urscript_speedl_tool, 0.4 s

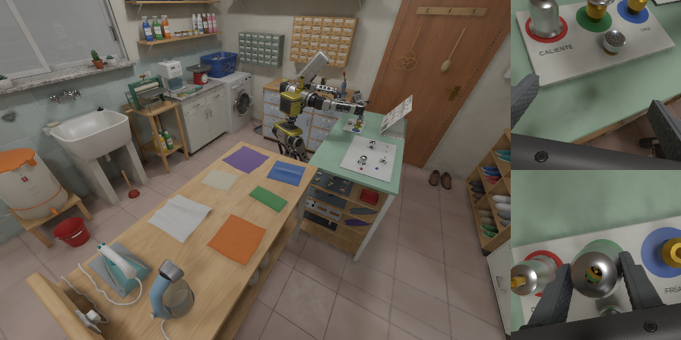R 978 841 1838, 36 91 -20, -49 0 -87, 46. L 872 845 2015, 34 63 -70, -90 0 -44, 110. Base. Camera 1797, 0 63 78, 100 -1 0

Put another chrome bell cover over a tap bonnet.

speedl(in_tool([-0.006, 0.000, 0.013, 0.00, 0.00, 0.00]), a=5) # right
rq_move(159) # right
speedl(in_tool([0.000, 0.000, 0.000, 0.00, 0.00, 0.00]), a=5) # left
rq_move(0) # left
set_base([0.000, 0.000, 0.000])
